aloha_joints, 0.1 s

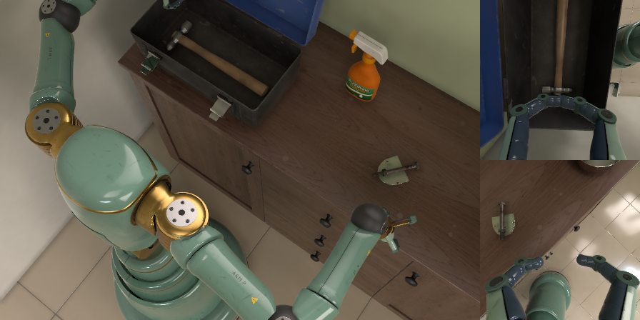R joints 84 106 -78 109 75 -71 138, 309 -499 155, 33 -29 -90, -66 -75 0, 32, tips 0 -22 84, 0 21 85. L joints 97 46 -77 76 -80 96 -149, 478 206 197, 0 -25 -97, -100 0 0, 0, tips 0 4 84, 0 -2 85. Torso joints 332. Camera -65 -473 1337, 25 26 -93, 60 -80 -6
[1.691, 0.809, -1.341, 1.324, -1.392, 1.683, -2.593, 0.00, 0.000, 0.004, 0.084, 0.000, -0.002, 0.085, 1.464, 1.851, -1.364, 1.899, 1.300, -1.236, 2.401, 0.38, 0.000, -0.022, 0.084, 0.000, 0.021, 0.085, 0.332]

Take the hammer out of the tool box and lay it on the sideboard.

[1.682, 0.812, -1.342, 1.329, -1.395, 1.673, -2.594, 0.00, 0.000, -0.011, 0.069, 0.000, 0.020, 0.061, 1.464, 1.851, -1.364, 1.899, 1.300, -1.236, 2.401, 0.39, 0.000, -0.022, 0.084, 0.000, 0.021, 0.085, 0.332]
